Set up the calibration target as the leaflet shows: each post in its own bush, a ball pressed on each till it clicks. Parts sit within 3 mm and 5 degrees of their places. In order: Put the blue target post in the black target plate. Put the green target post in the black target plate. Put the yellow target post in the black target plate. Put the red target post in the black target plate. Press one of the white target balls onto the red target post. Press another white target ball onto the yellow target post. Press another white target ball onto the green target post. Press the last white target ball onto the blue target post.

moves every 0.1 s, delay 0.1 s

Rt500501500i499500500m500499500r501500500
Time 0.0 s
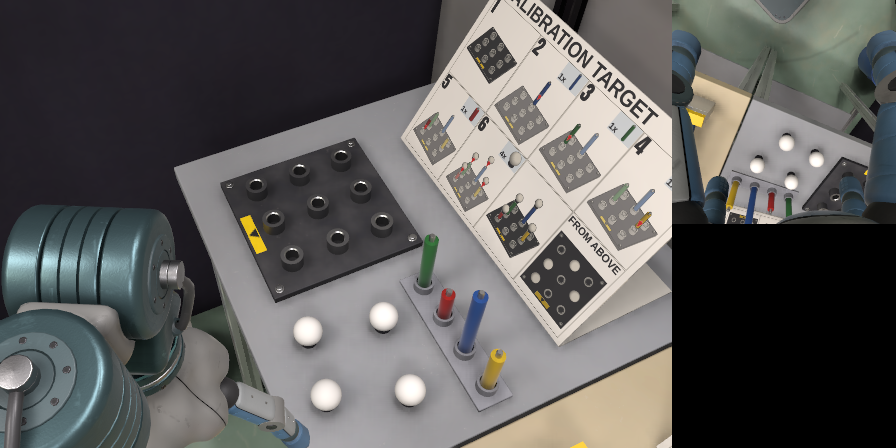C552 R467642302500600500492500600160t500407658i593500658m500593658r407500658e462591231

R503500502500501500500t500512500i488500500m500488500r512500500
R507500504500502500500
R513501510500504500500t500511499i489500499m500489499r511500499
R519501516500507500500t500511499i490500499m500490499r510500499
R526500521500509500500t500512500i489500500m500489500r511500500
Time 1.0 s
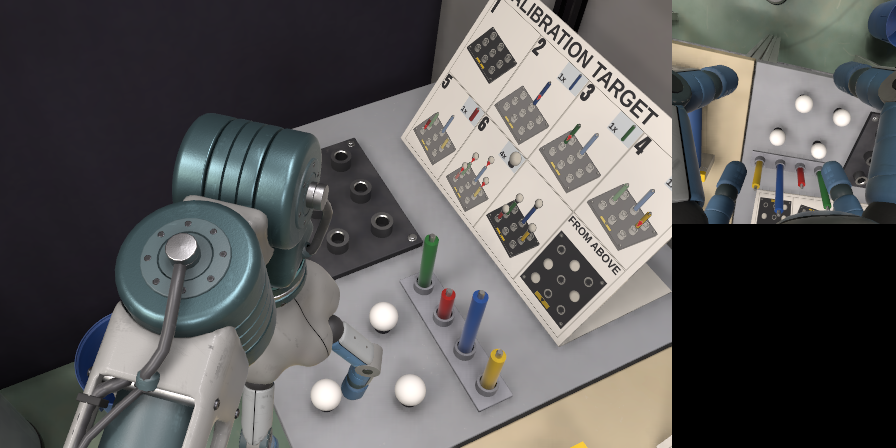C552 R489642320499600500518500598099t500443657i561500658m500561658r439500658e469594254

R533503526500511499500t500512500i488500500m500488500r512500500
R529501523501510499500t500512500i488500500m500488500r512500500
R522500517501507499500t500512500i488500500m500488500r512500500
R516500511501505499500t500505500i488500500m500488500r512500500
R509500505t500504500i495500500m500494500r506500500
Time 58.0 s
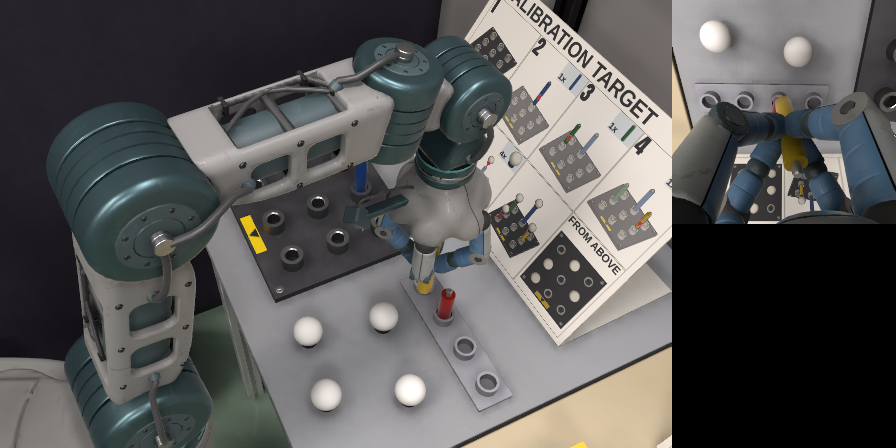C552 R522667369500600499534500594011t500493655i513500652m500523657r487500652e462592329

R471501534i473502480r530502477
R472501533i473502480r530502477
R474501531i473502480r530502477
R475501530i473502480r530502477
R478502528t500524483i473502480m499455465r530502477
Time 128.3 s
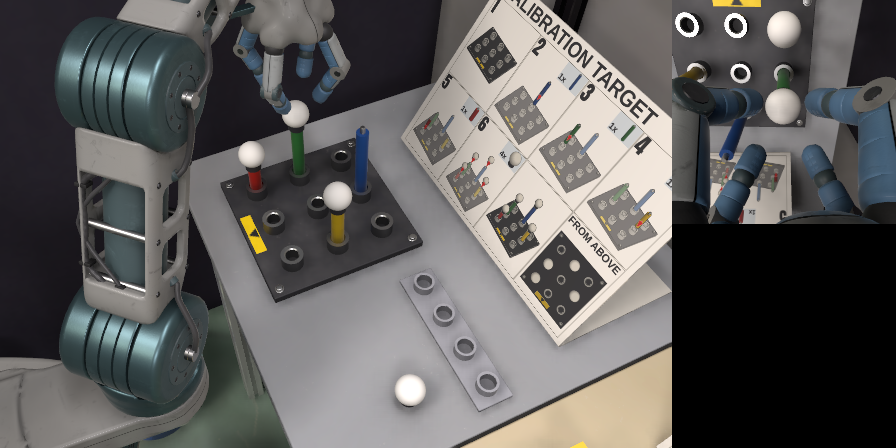C552 R484655427501600500533500594054t500464657i536500657m500536657r464500658e457596361

hold
R501500498
R502500496
R503500493
R504501490
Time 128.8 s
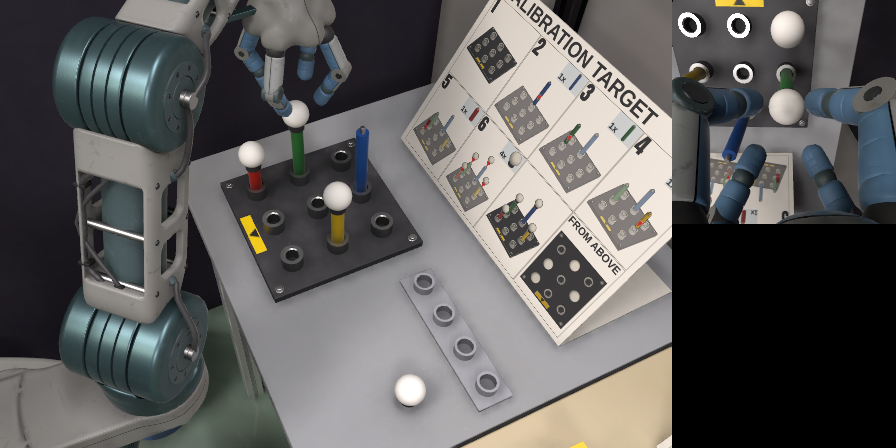C552 R485655426501600500533500594054t500464657i536500657m500536657r464500658e457596360

R506500485
R508500481
R509500478
R510500476
R511500474500500501500
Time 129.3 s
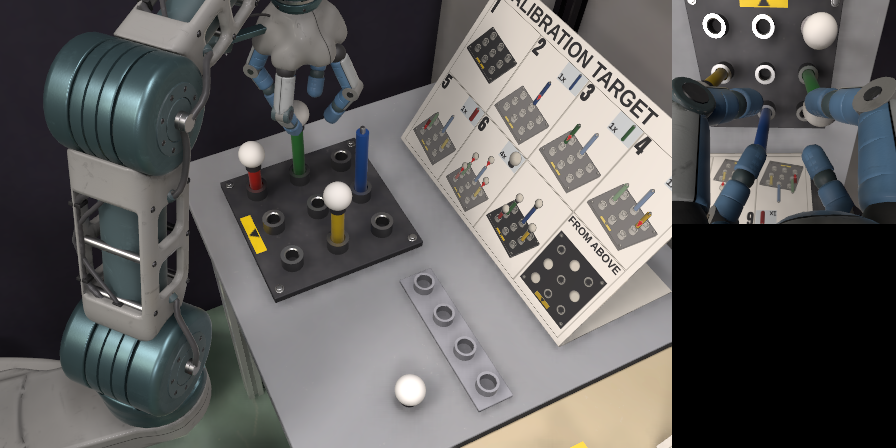C552 R489656416501600500533500594054t500464657i536500657m500536657r464500658e457594351

R511500471
R512500469
R512499468
R514499465
R515499463e501498473
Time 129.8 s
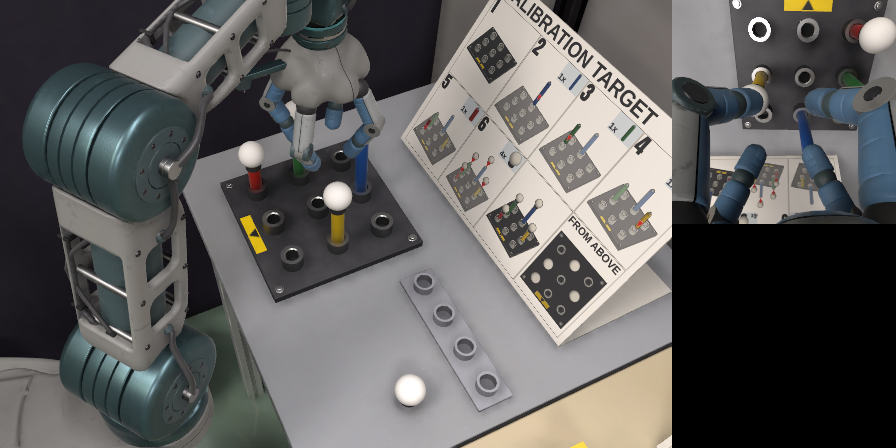C552 R495655401500600500533500594054t500464657i536500657m500536657r464500658e458592341

R515499461
R515500460
R515500460
R516502460
R517506459
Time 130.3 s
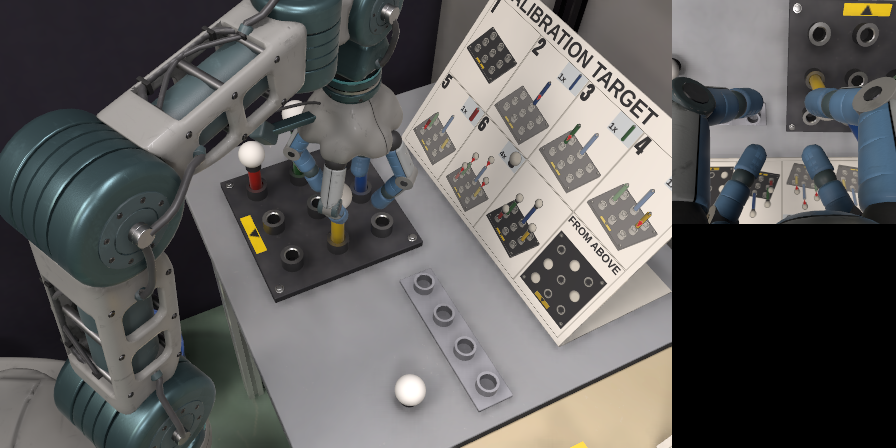C552 R504656379500600500533500594054t500464657i536500657m500536657r464500658e456591324

R517511460
R516517462
R515521463
R513522465
R512522466
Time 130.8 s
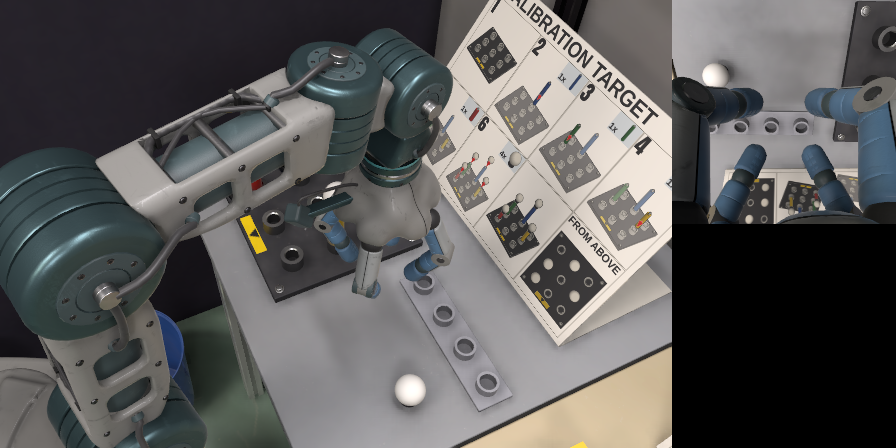C552 R512664360500600500533500594054t500464657i536500657m500536657r464500658e455591317

R513521467
R514520468
R513521470
R510523474e507502490
R507526481
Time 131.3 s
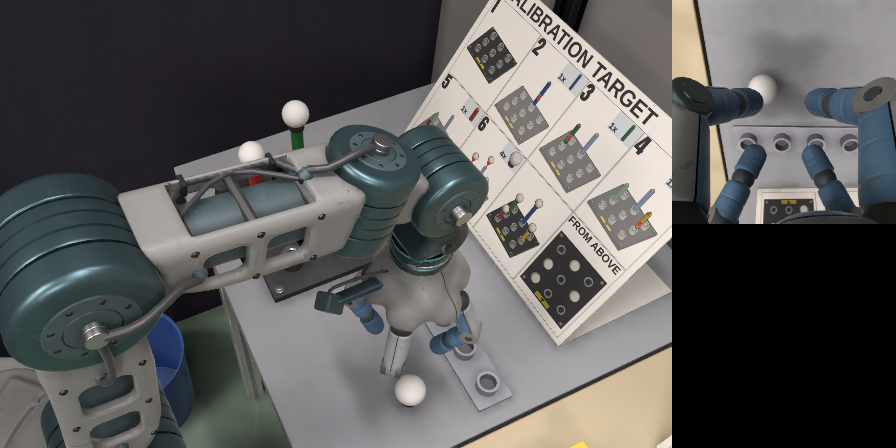C552 R519675344500600500533500594054t500464657i536500657m500536657r464500658e457591311

R505527488
R503527495
R501526499
R500524500
R499521500500500500500
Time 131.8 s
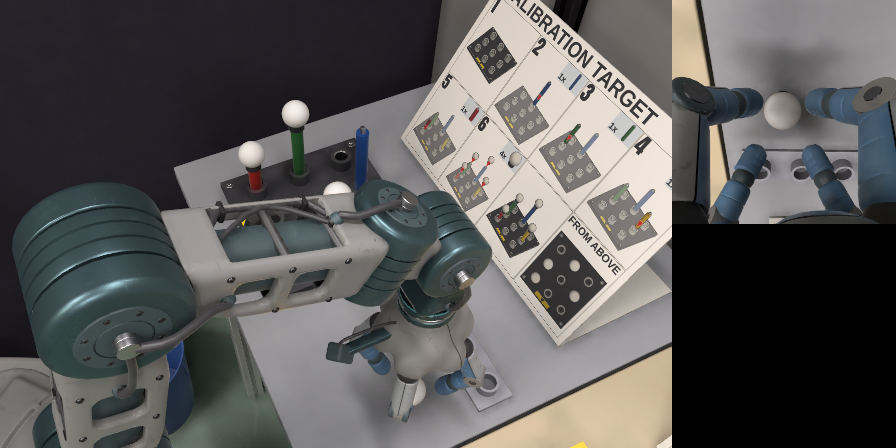C552 R521689339500600500533500594054t500464657i536500657m500536657r464500658e462592311

R499517500
R500513500
R500510500
R500506499
R500502499
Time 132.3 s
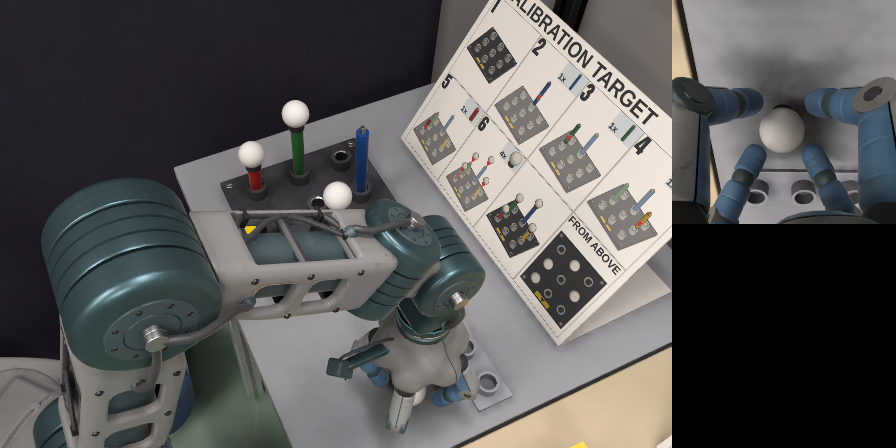C552 R520697339500600500533500594054t500464657i536500657m500536657r464500658e466594312

hold
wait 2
R500499500t500504500i496500500m500495500r506500500
hold
Rt500504500i496500500m500495500r506500500
Rt500504500i496500500m500495500r506500500
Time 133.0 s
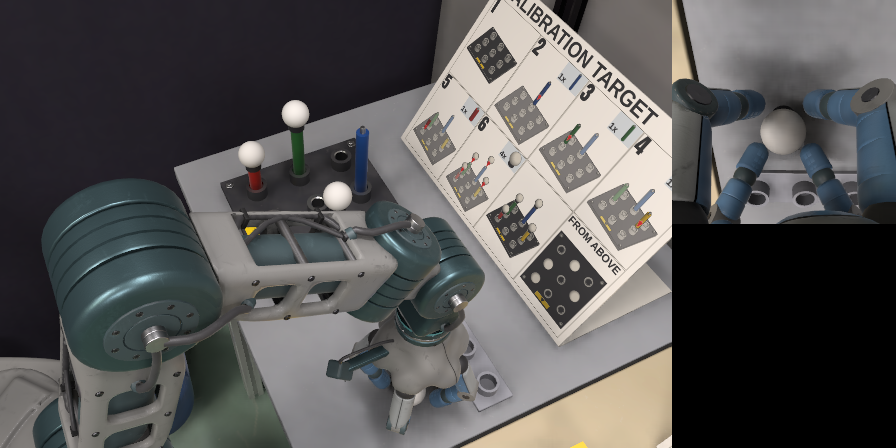C552 R520697339500600500533500594048t500467657i534500657m500533657r468500658e466594312

Rt500504500i496500500m500495500r506500500
Rt500504500i496500500m500495500r506500499
Rt500504500i496500500m500495500r506500499
Rt500504500i496500500m500495500r501500500
Rt500504498i493500497m500493497r508500497
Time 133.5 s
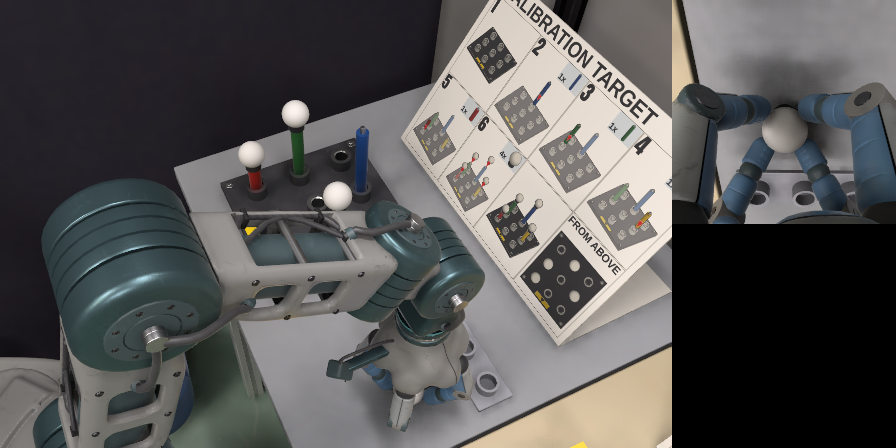C552 R520697339500600500533500594035t500473657i529500657m500527658r475500658e466594312

Rt500515493i475500488m500475487r525500487
Rt500525485i461500475m500461474r540500473
Rt500528483i458500471m500458470r543500469
Rt500527484
hold
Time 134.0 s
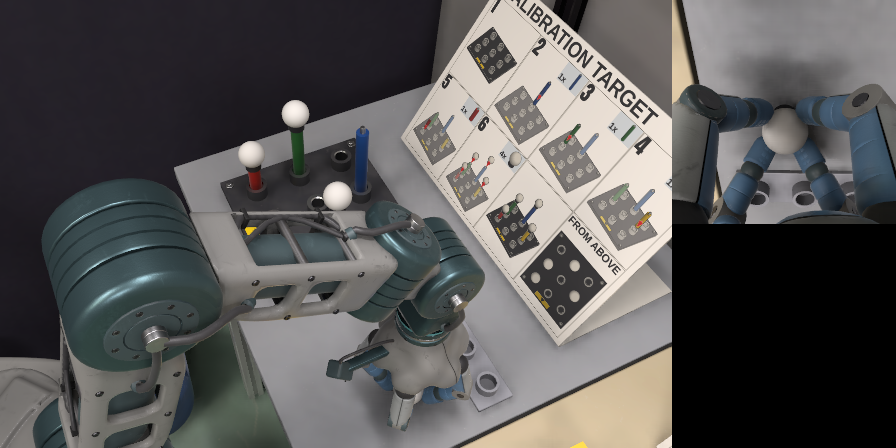C552 R520697339500600500533500594030t500475656i526500656m500524657r477500657e466594312

Rr541500470
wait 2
R500497499
R500494499
R500490499
R499486500
R500481500
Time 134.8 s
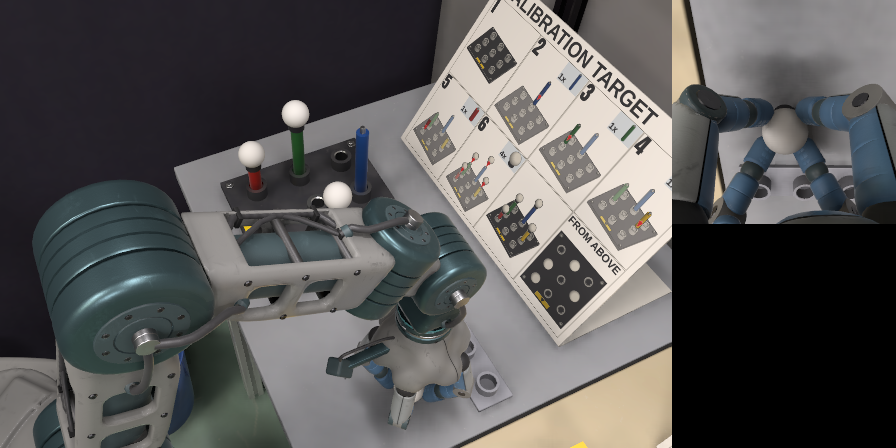C552 R520694339500600500533500594030t500475656i526500656m500524657r477500657e464593312

R501477500
R501474500
R500471502
R499469506
R498468511
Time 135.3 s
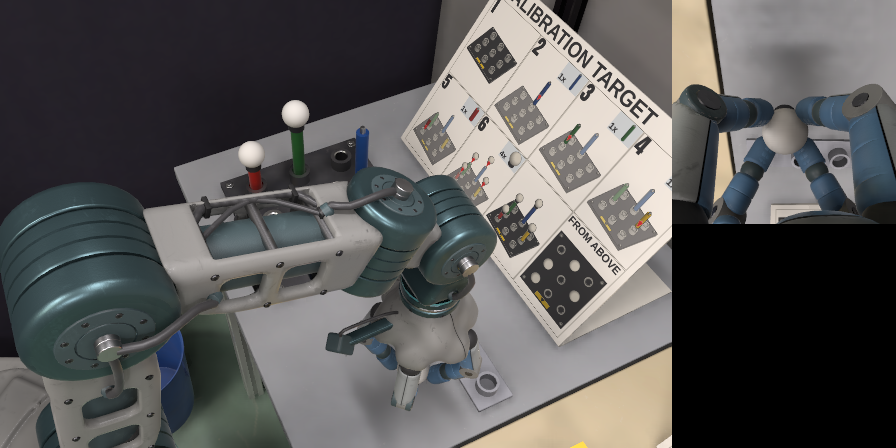C552 R521681339500600500533500594030t500475656i526500656m500524657r477500657e460592310

R498470519
R497474527
R496476533e503501510
R494476536
R494474536
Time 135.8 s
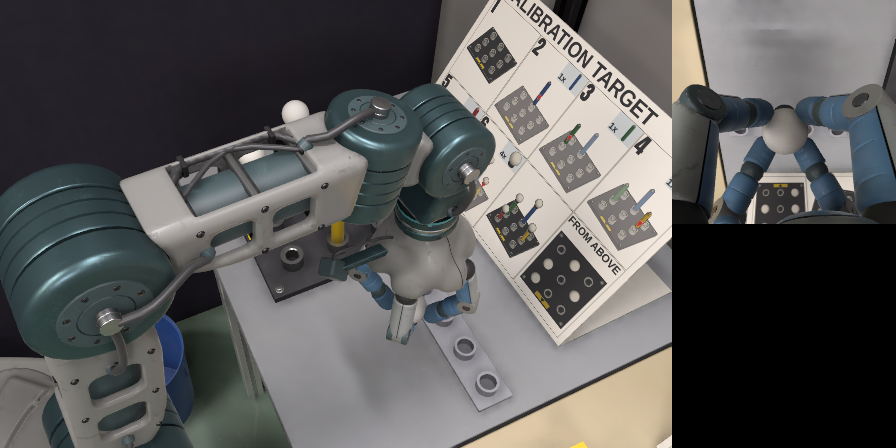C552 R519666352500600500533500594030t500475656i526500656m500524657r477500657e458591313

R495473538
R494475538
R494478539
R494485541t500526486m500458470
R494491543
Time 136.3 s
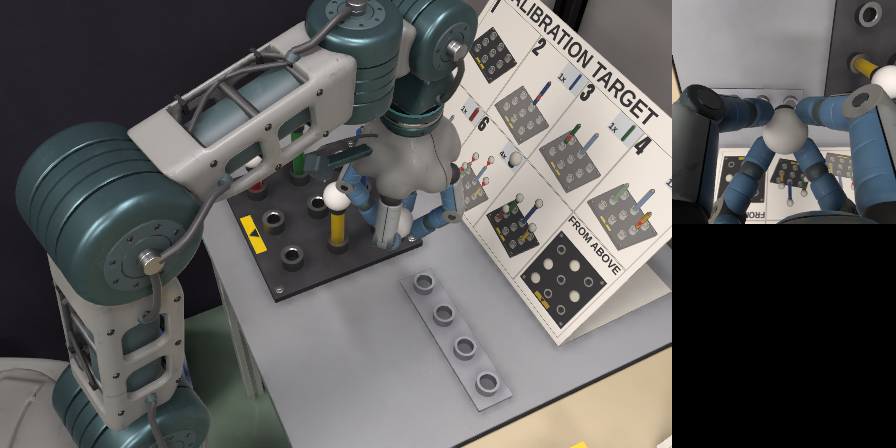C552 R515653372500600500534500594030t500475656i526500656m500524657r477500657e460592324

R493495544
R493497544
R493498543
R493499542e499503535
R493500539e495501537
